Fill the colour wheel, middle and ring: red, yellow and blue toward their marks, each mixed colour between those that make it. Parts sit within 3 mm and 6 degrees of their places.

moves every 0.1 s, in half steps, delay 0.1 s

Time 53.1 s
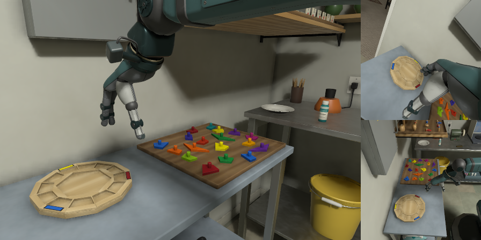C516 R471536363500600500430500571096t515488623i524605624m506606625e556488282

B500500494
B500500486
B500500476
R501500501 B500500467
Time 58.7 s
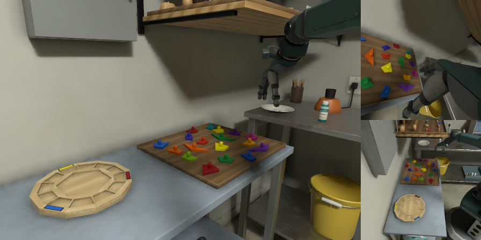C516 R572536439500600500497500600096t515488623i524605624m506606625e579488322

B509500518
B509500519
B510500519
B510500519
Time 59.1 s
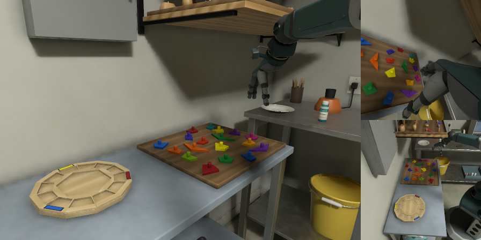C516 R564536442500600500491500600096t515488623i524605624m506606625e577488326

B510500519
B509500519
B509500518
B509500517
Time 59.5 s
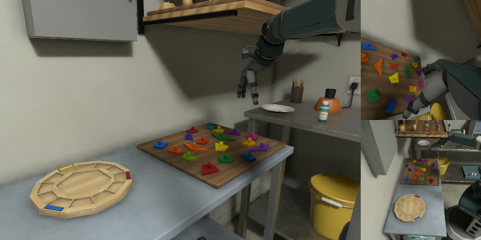C516 R557536445500600500487500599096t515488623i524605624m506606625e576488329

B509500517
B508500517
B508500516
B507500514
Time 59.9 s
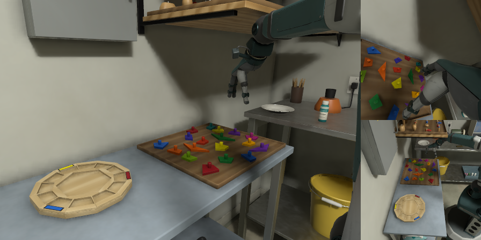C516 R549536447500600500481500598096t515488623i524605624m506606625e574488333

B507500513
B506500511
B505500510
B504500509
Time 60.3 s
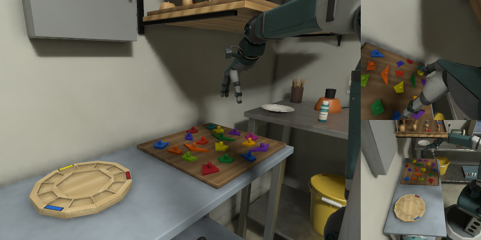C516 R544536449500600500478500598096t515488623i524605624m506606625e573488335

B504500508
B503500506
B502500504
B501500502
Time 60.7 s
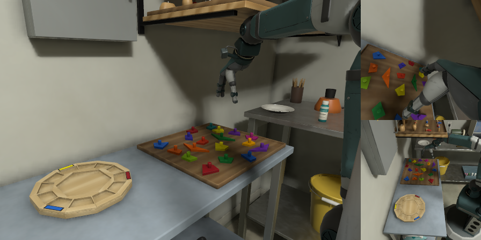C516 R541537449500600500476500597096t515488623i524605624m506606625e572488336

hold
hold
hold
hold
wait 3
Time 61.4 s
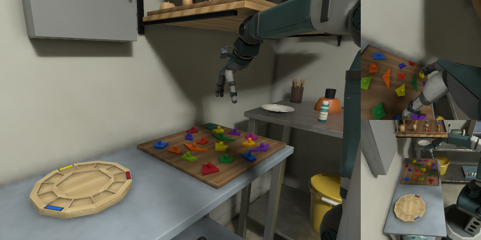C516 R541536449500600500476500597096t515488623i524605624m506606625e572488336

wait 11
R500510500t500506501i500491501m500493500
R501522501t500511501i500485501m500488500
R495540510499500499500t500513501i500486500m500488500
R487550518496498498500t500513500i500489500m500488500
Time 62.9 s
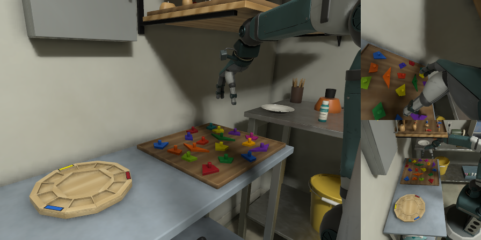C516 R541538450500600500476500597089t515494624i524596626m506600625e572488336

R469558531493496498500t500512500i500488500m500488500
R455558539493494498500t500512500i500487500m501488500
R446562545490492498500t500512500i500488500m501488500
R445560541490492498500t500511500i500488500m500488500
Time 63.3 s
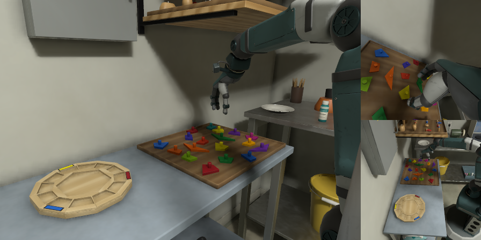C516 R536549455501600496474504596058t515509624i524580625m506584625e569489345

R456548532493494498500t500510500i500490500m500488500
R471532522497498500500t500509500i500495500m500493500
R487516509t500508500i500497500m500495500
R494506503500500500500t500503500m500496500
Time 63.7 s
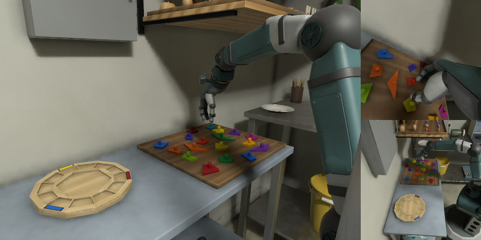C516 R527560462503599490470510595031t515523625i524568625m507570625e564493357

Rm500499500
Rt500505499i499496499m500496499
Rt500501500i500499500m500499500 B501500499
Rt500501500i500501500 B508500492
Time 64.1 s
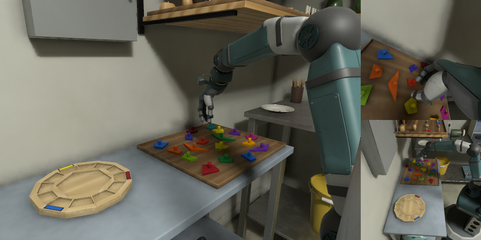C516 R526560462503599490470510595025t515526624i524566625m507567625e564493358

B518500483
Ri500501500 B523500478
B517500484
hold
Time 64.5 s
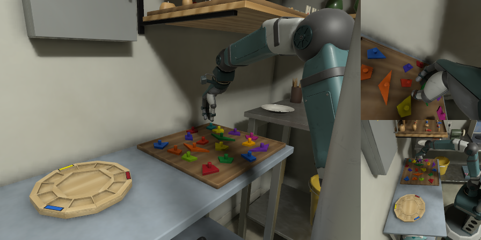C516 R531561471502599490474510596024t515527624i524566625m507566625e565493365

hold
hold
hold
hold
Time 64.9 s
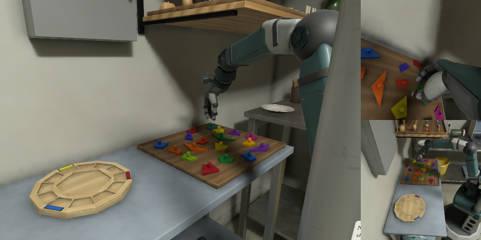C516 R532560472502599490474510596024t515527624i524566625m507566625e565493365

R495500513
R489500532503500500500
R477504563504498502500
R464508588507498502500
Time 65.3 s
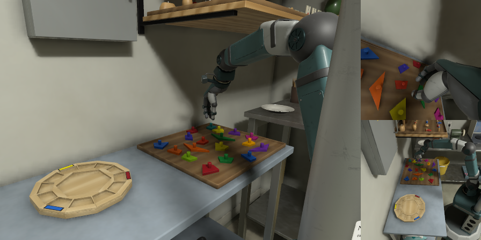C516 R531560475502600490474510596024t515527624i524566625m507566625e564494368

R454514614510496502500
R448518626511496503500
R452534613510498502500
R460550592508498503500
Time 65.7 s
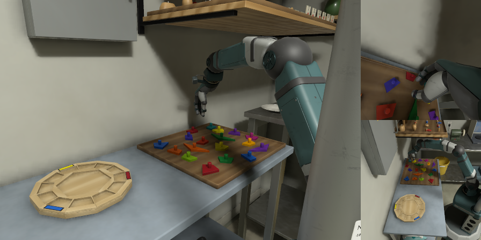C516 R523562496502600496472505596024t515527624i524566625m507566625e558506387

R474548560
R483536532
R494518511504500502500
R497506503
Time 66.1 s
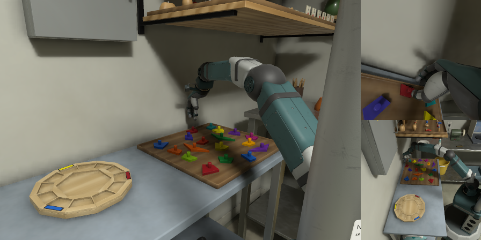C516 R516572510500600499471501596024t515527624i524566625m507566625e554520399

hold
hold
R501520501
R501540501
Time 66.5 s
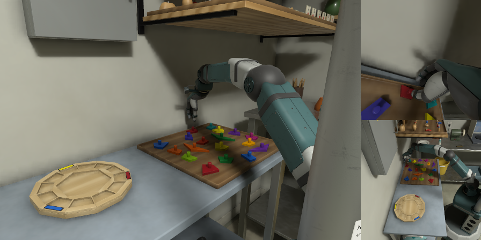C516 R516572510500600500471500596024t515527624i524566625m507566625e554519399

R501548504
R500540506
R500534503
R499526501
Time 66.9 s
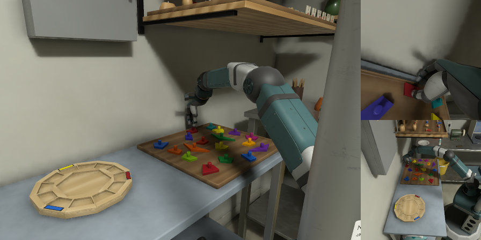C516 R516580511500600500471500596024t515527624i524566625m507566625e554520400

R500514500
hold
R500500500
Rt500505500i500495500m500495500
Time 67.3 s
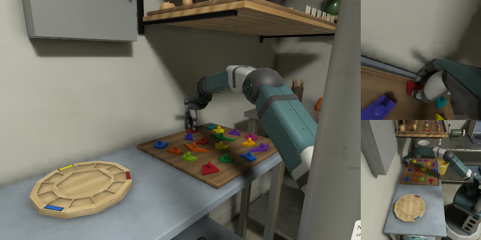C516 R516584511500600500471500596024t515527624i524566625m507566625e553521400

hold
Rt500505500i500495500m500495500
Rt500504500i500495500m500495500
Rt500504500i500495500m500495500
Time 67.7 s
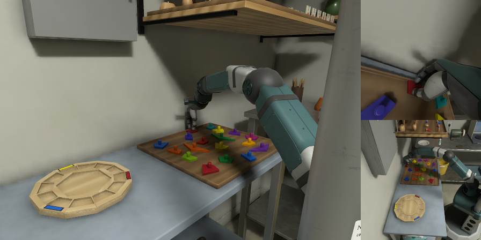C516 R516584511500600500471500596012t515533624i524560625m507560626e553521400

Rt500504500i500495500m500494500
Rt499500500i500495500m500499500
Ri500495500
Rt500502500i500496500m500498499
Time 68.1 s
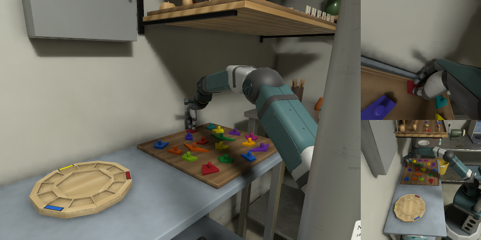C516 R516584511500600500471500596008t515533625i524554626m507558626e553521400

R500500503t501506498i499499499m500495498
hold
Rt500507498i500500499
R500498500t500506499m499496499
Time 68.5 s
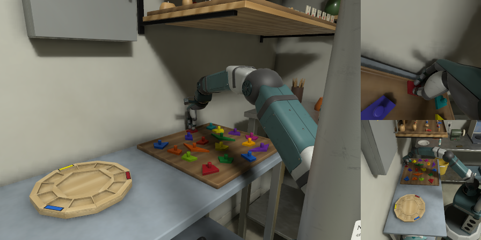C516 R516584511500600500471500596006t515534624i523553625m507557626e553522401

R500492500
R500484500
R500470500
R501460501
